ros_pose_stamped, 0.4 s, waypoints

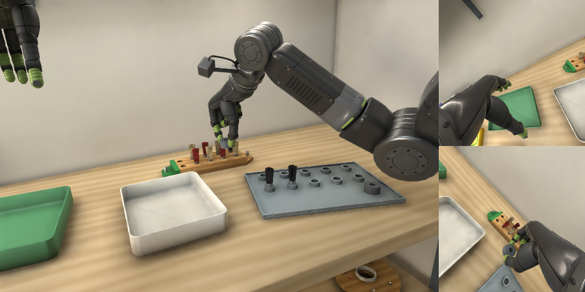R 505 -217 109, 0 0 -100, 97 -23 0, 14, tips 15 26 124, 15 64 125, 7 45 63, -10 43 56, -22 41 51. L 580 109 288, 0 0 -100, -98 21 0, 96, tips 15 12 123, 21 -106 124, 4 -106 125, -13 -107 122, -28 -104 102. Camera 62 254 322, 66 -67 -33, -73 -68 -7
right_pose: {position: {x: 0.5048, y: -0.2168, z: 0.1087}, orientation: {x: -0.783, y: -0.622, z: 0.001, w: 0.002}}
right_gripper: {position: 0.0135}
right_thumb: {thumb_x: 0.0145, thumb_y: 0.0261, thumb_z: 0.1241}
right_index: {index_x: 0.0151, index_y: 0.0641, index_z: 0.1251}
right_middle: {middle_x: 0.0068, middle_y: 0.0451, middle_z: 0.0631}
right_ring: {ring_x: -0.0100, ring_y: 0.0433, ring_z: 0.0558}
right_little: {little_x: -0.0216, little_y: 0.0414, little_z: 0.0508}
left_pose: {position: {x: 0.5800, y: 0.1094, z: 0.2876}, orientation: {x: -0.627, y: 0.779, z: -0.001, w: 0.001}}
left_gripper: {position: 0.0960}
left_thumb: {thumb_x: 0.0150, thumb_y: 0.0120, thumb_z: 0.1231}
left_index: {index_x: 0.0211, index_y: -0.1056, index_z: 0.1242}
left_middle: {middle_x: 0.0040, middle_y: -0.1062, middle_z: 0.1253}
left_ring: {ring_x: -0.0126, ring_y: -0.1069, ring_z: 0.1215}
left_little: {little_x: -0.0281, little_y: -0.1044, little_z: 0.1022}

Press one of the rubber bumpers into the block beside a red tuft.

right_pose: {position: {x: 0.6568, y: -0.1607, z: 0.0975}, orientation: {x: -0.849, y: -0.528, z: 0.000, w: 0.001}}
right_gripper: {position: 0.0000}
right_thumb: {thumb_x: 0.0171, thumb_y: 0.0462, thumb_z: 0.1182}
right_index: {index_x: 0.0181, index_y: 0.0454, index_z: 0.1184}
right_middle: {middle_x: 0.0068, middle_y: 0.0452, middle_z: 0.0631}
right_ring: {ring_x: -0.0101, ring_y: 0.0436, ring_z: 0.0556}
right_little: {little_x: -0.0210, little_y: 0.0410, little_z: 0.0511}
left_pose: {position: {x: 0.5802, y: 0.1097, z: 0.2875}, orientation: {x: -0.626, y: 0.780, z: 0.000, w: 0.001}}
